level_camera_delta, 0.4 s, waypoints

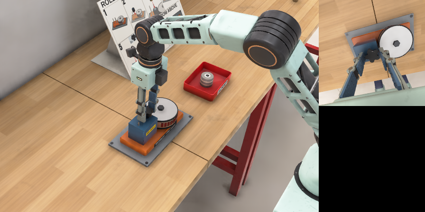R 22 905 967, 0 100 0, 56 0 83, 42. Base. Camera 1890, 4 67 74, 100 -7 0

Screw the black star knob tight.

R500498502500476500511
